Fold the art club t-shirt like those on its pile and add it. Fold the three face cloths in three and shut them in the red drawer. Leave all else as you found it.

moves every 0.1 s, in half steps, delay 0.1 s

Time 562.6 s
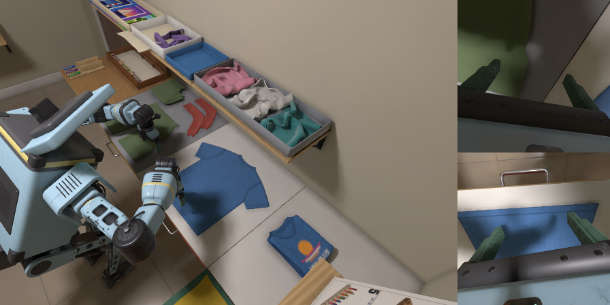C550 R444753397500600500424500565110e435687321 L406758477500600500575500434110e340729508

hold
E508490
E528465
E554431
E579400
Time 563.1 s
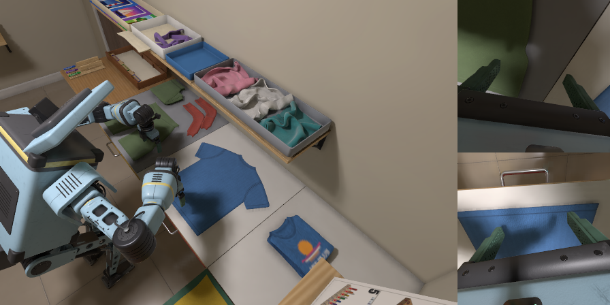C550 R444753397500600500424500565110e435687321 L406758477500600500575500434110e340729508

E593382
E593383
E578401
E551435
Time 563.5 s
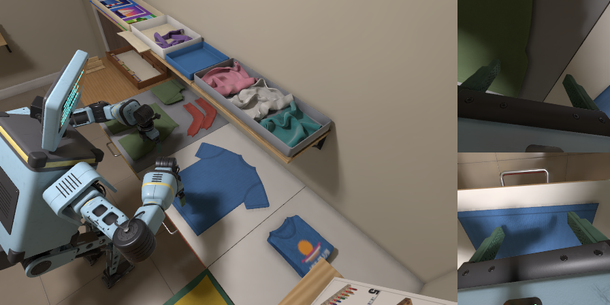C550 R444753397500600500424500565110e435687321 L406758477500600500575500434110e340729508

hold
hold
hold
hold
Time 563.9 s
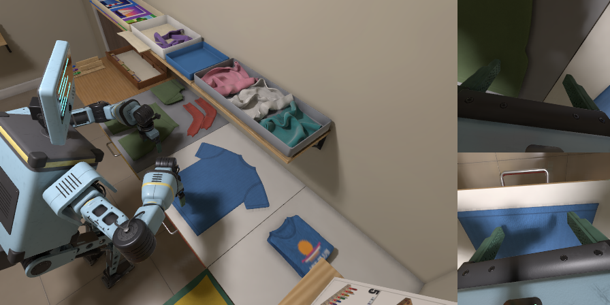C550 R444753397500600500424500565110e435687321 L406758477500600500575500434110e340729508

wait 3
E512500
E536500
E568500
E601500
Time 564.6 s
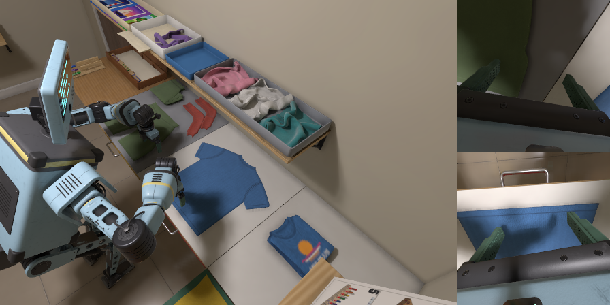C550 R444753397500600500424500565110e435687321 L406758477500600500575500434110e340729508

E628500
E645500
E650500
E643500
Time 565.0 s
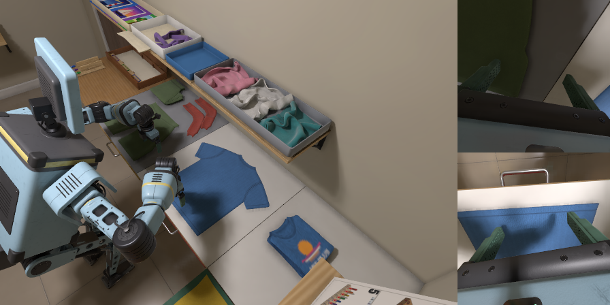C550 R444753397500600500424500565110e435687321 L406758477500600500575500434110e340729508

E626500
E598500
E563500
hold
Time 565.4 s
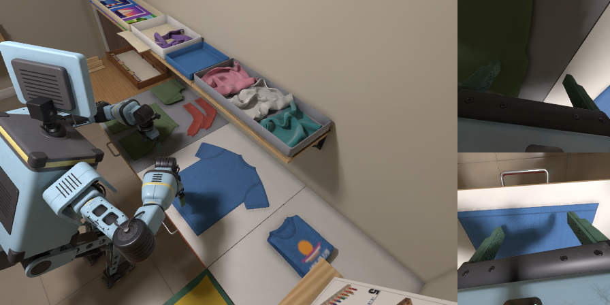C550 R444753397500600500424500565110e435687321 L406758477500600500575500434110e340729508

hold
hold
hold
hold
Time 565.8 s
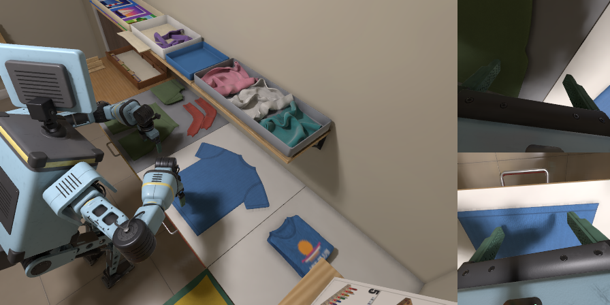C550 R444753397500600500424500565110e435687321 L406758477500600500575500434110e340729508

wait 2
E512503
E538509
E572517
E602523
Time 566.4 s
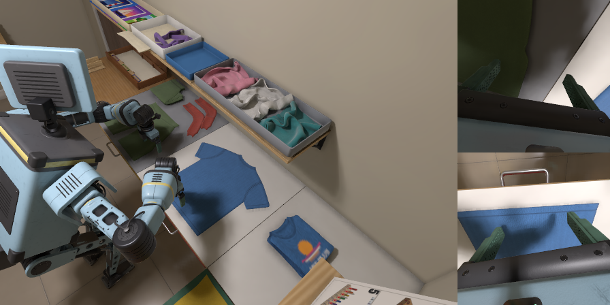C550 R444753397500600500424500565110e435687321 L406758477500600500575500434110e340729508

E619527
E619527
E601524
E568516
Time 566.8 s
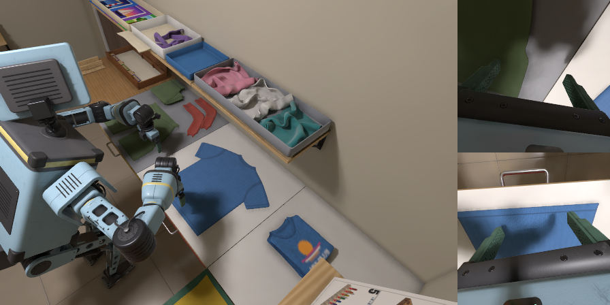C550 R444753397500600500424500565110e435687321 L406758477500600500575500434110e340729508

hold
hold
hold
hold
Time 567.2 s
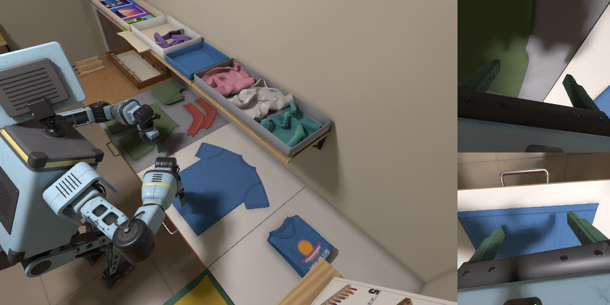C550 R444753397500600500424500565110e435687321 L406758477500600500575500434110e340729508

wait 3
E491502
E469506
E439512
E406518
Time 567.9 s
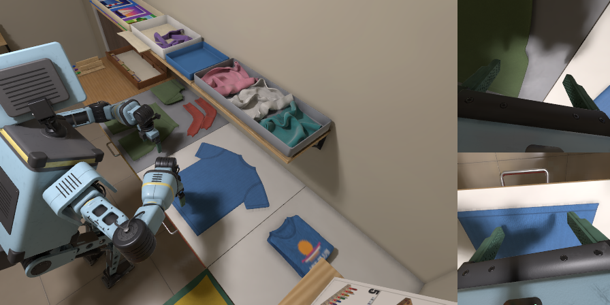C550 R444753397500600500424500565110e435687321 L406758477500600500575500434110e340729508

E378523
E358527
E348529
E347530
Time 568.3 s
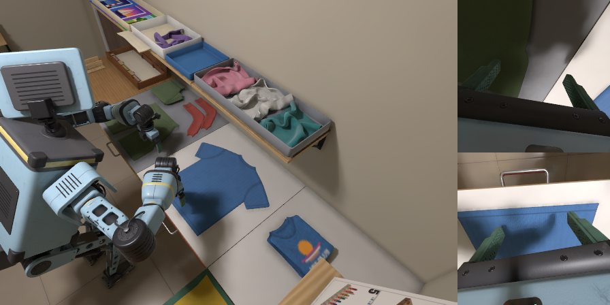C550 R444753397500600500424500565110e435687321 L406758477500600500575500434110e340729508

E356528
E374524
E402519
E437512
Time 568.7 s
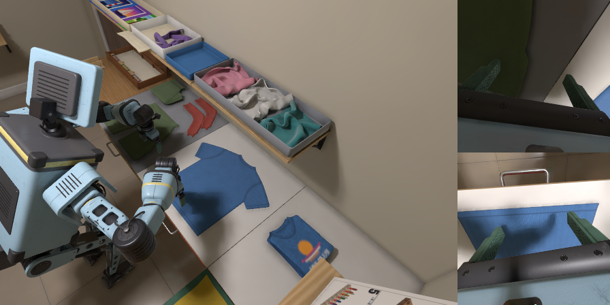C550 R444753397500600500424500565110e435687321 L406758477500600500575500434110e340729508

hold
hold
hold
hold
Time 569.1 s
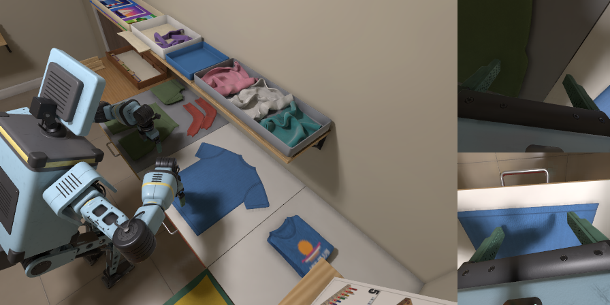C550 R444753397500600500424500565110e435687321 L406758477500600500575500434110e340729508

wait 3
E492498
E472493
E442487
E409479
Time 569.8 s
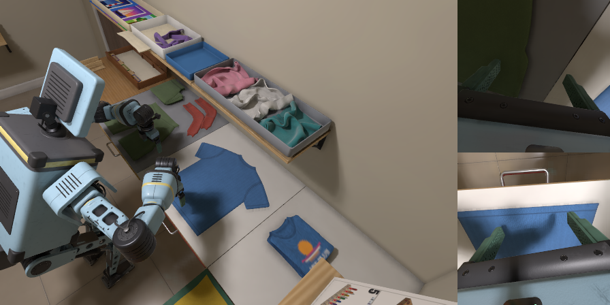C550 R444753397500600500424500565110e435687321 L406758477500600500575500434110e340729508

E381473
E360468
E348465
E345464
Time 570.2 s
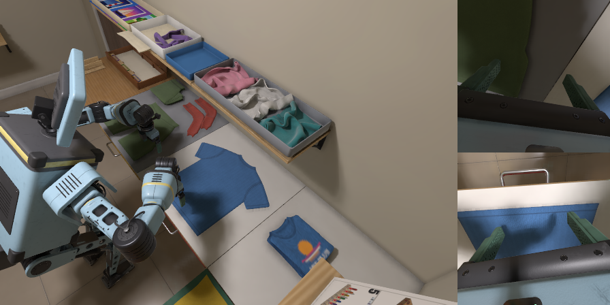C550 R444753397500600500424500565110e435687321 L406758477500600500575500434110e340729508

E355466
E373471
E400477
E433485
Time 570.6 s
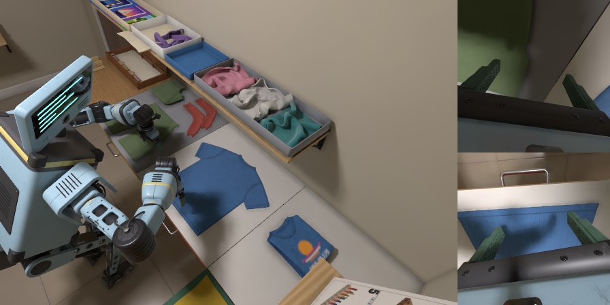C550 R444753397500600500424500565110e435687321 L406758477500600500575500434110e340729508

hold
hold
hold
hold
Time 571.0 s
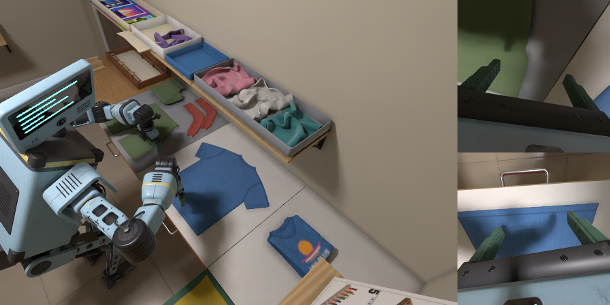C550 R444753397500600500424500565110e435687321 L406758477500600500575500434110e340729508

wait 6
Re503498501 Le497496499
hold
R500502500e503496501 L500502500e497494499
Re503496501 Le496494497
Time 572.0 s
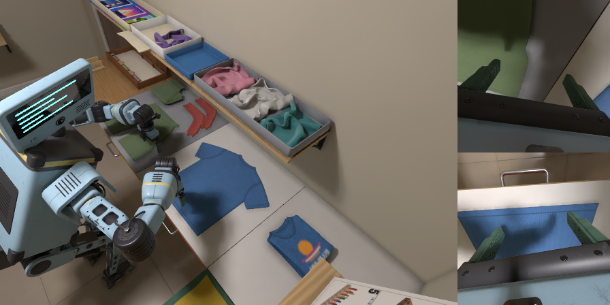C550 R444753397500600500424500565110e435687321 L406758477500600500575500434110e340728508

hold
Re504494500 Le496492497
Re505494502 Le495490498
Re504492500 Le495488498
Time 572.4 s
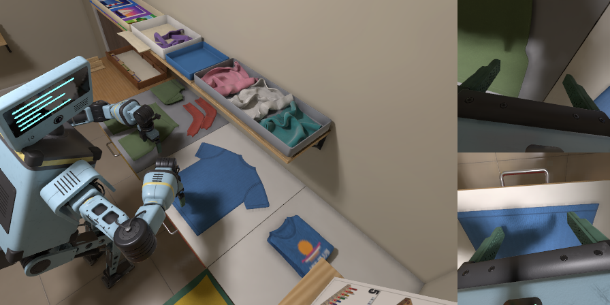C550 R444753397500600500424500565110e436686321 L406758477500600500575500434110e339727507

Re504494500 Le495492498
Re504494500 Le494488497
Re505496502 Le494488497
Re505496502 Le494488497
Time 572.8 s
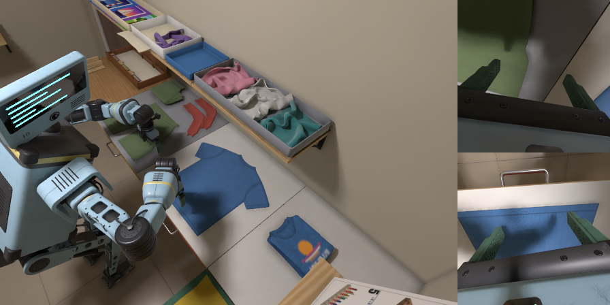C550 R444753397500600500424500565110e437685321 L406758477500600500575500434110e338724507

Re504496500 Le494488497
Re504496500 Le494486497
Re504498500 Le494486497
Re504500500 Le494484497
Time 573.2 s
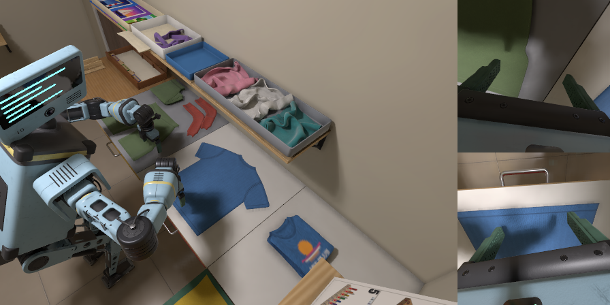C550 R444753397500600500424500565110e438684321 L406758477500600500575500434110e337721506

Re504502500 Le495484496
Re504504500 Le495484496
Re502504499 Le494484494
Re503496501 L500500500e494484494
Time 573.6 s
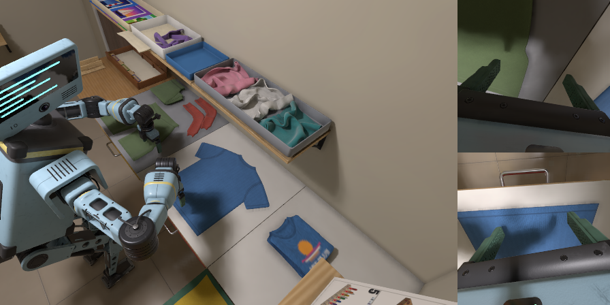C550 R444753397500600500424500565110e439684321 L406758477500600500575500434110e336718505

Re502480503 Le494484494
Re504464507 Le495484496
Re504454511 Le495484496
Re505456513 Le496484493
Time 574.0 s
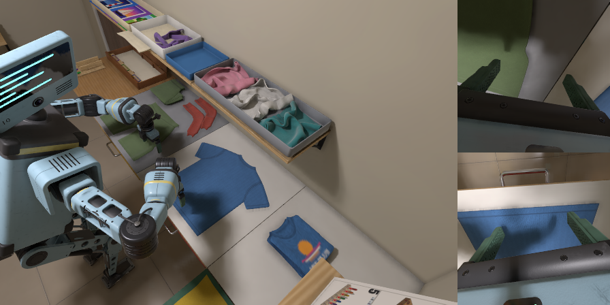C550 R444753397500600500424500565110e439680322 L406758477500600500575500434110e335714504

Re505458513 Le496484493
Re505460513 Le496484493
Re505466513 Le497486495
Re504468511 Le497486495
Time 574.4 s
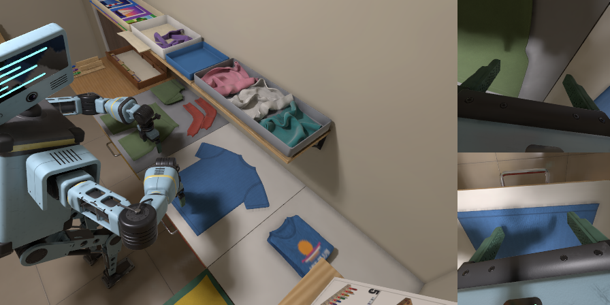C550 R444753397500600500424500565110e441671325 L406759477500600500575500434110e334711502

Re504470511 Le497486495
Re504472511 Le497484495
Re504476511 Le497488495
Re503478510 Le497490495
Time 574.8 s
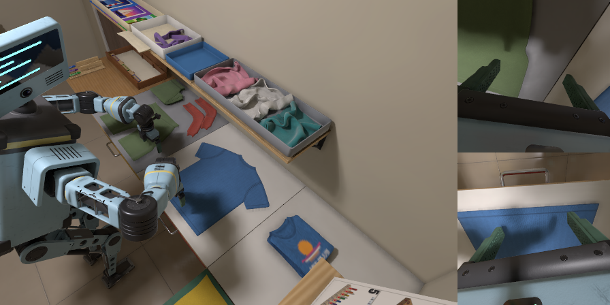C550 R444753397500600500424500565110e442664328 L406758477500600500575500434110e333707501

R500498500e502482508 L500498500e497490495
Re502484508 Le497490495
hold
Re502490508
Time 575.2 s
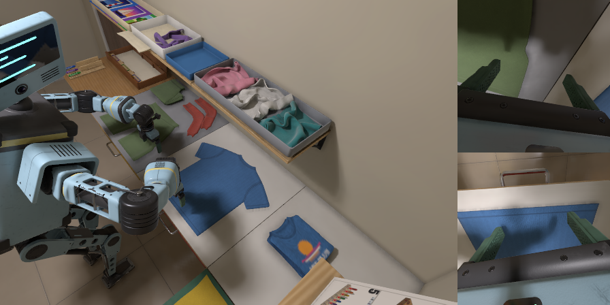C550 R444753397500600500424500565110e442660330 L406758477500600500575500434110e332705500

hold
L501496502
hold
hold
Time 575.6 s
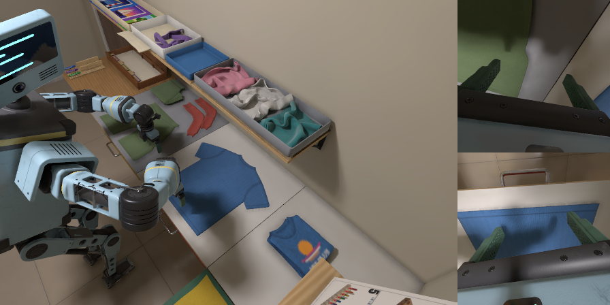C550 R444753397500600500424500565110e443658331 L406759477500600500575500434110e332704499

hold
hold
E507504
E529520
E558540
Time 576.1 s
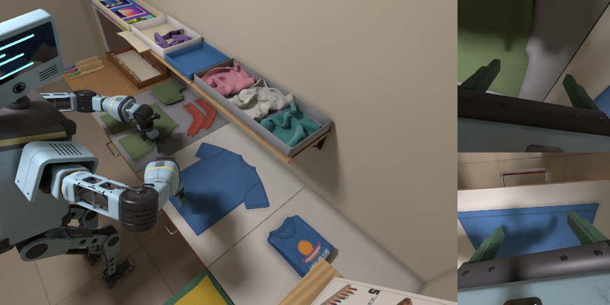C550 R444753397500600500424500565110e443658330 L406758477500600500575500434110e332704500

E579555
E581556
E561542
hold
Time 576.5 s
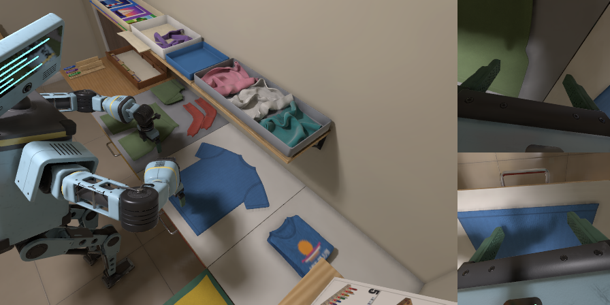C550 R444753397500600500424500565110e443658330 L406758477500600500575500434110e332704500

hold
hold
hold
hold
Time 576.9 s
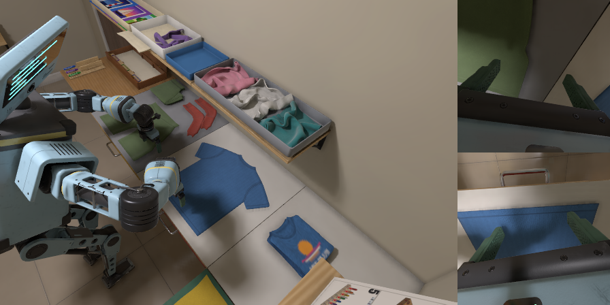C550 R444753397500600500424500565110e443658330 L406758477500600500575500434110e332704500

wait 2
R498500502
L498500502 B500499500
R496500504 L494500503 B501497499
R492500505 L490500505 B501496499
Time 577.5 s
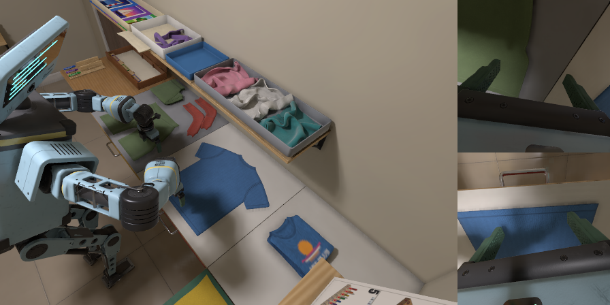C550 R444753397500600500424500565110e443658331 L406758477500600500575500434110e332704500

R491500507 L490500505 B501495498
R489498507500498500500 L487500507500498500500 B502495498
R487500509 L485500508 B502494498
R485500512 L483500510 B502492498
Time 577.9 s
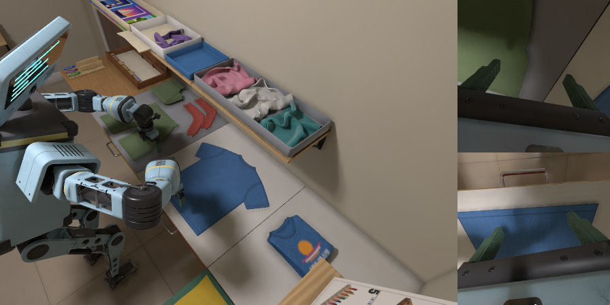C550 R444753397500600500424500565110e445657331 L405758477500600500575500434110e333705501

R483500514 L481500512 B503491497
R481500512 L477500513 B503490497
R480500516500498500500 L476500515500498500500 B503489497
R478500517 L474500515 B504488497
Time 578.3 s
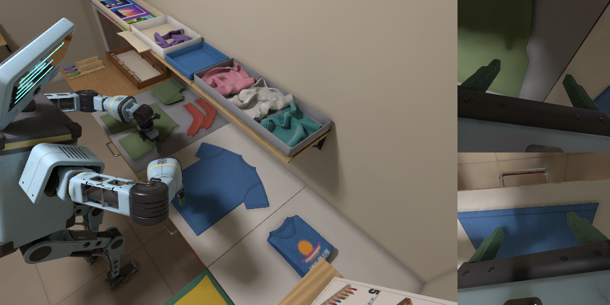C550 R444753397500600500424500566110e451654334 L405758477500600500575500434110e333706503

R476500517500498500500 L471500513500498500500 B504488496
R476500519 L470500518 B504487496
R474500519500498500500 L470500518 B504487496
R473500522 L468500516500498500500e471498522 B504486495
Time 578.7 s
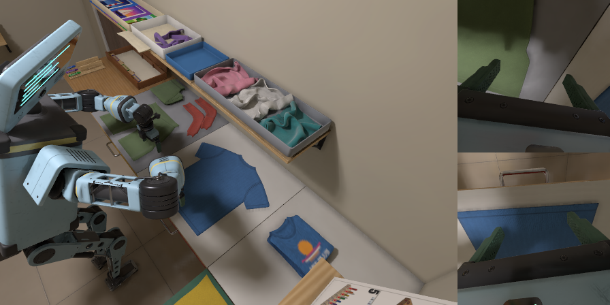C550 R444753397500600500424501566110e456652336 L405758477500600500575500434110e333707504

R471500522500498500500 L466502519 B504485495
R471500522 L466500521500498502500 B504485495
R471500522500498502500 L464500519498498502500 B505484495
R469500523 L462500520500498500500 B505484495
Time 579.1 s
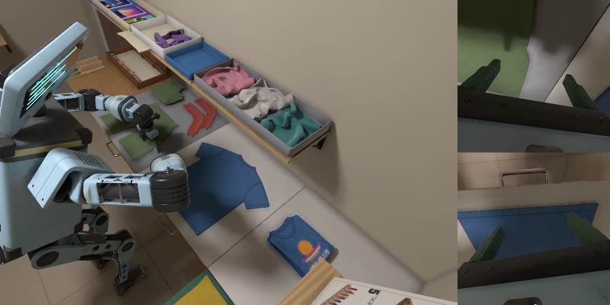C550 R444753397501600500425501566110e463650340 L405758477500600500575500434110e334708506

R469500523500498500500 L463500522500498500500 B505484495
R469500523500496500500 L463500522 B505484495
R467498525 L463500520500498500500 B505484495
R469500523 L463500520500496500500 B505484495
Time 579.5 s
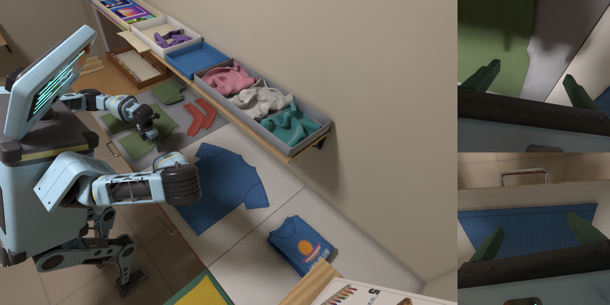C550 R444753397500600500424500565110e471648345 L405758477500600500575500434110e334708507

R469500523500498500500 L463500520 B505483495
R467500524 L463500520 B504483495
R470500523500498500500 L465500520500498502500e465492518 B504484495
R469500522 L465500520 B505485495
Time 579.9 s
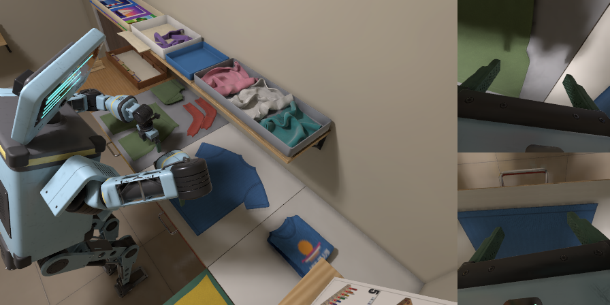C550 R444753397500600499425500566110e476648348 L405758477500600500575500434110e334709507

R469500522502498500500 L465500520500498500500 B505485495
R471500521 L467500520 B504485496
R473500519500498500500 L468500516500498500500 B504486496
R475500519 L468500516 B504486496
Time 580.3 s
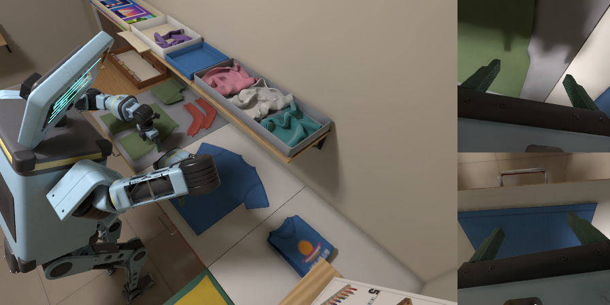C550 R444753397500600500425500566110e481648351 L405758477500600500575500434110e334707507

R476500521500498502500 L469502518500498500500 B504487496
R477500517500498502500 L472500516 B504488496
R476500515500498500500 L474500513500498500500 B504489496
R478500515e499510525 L476500513 B503490497
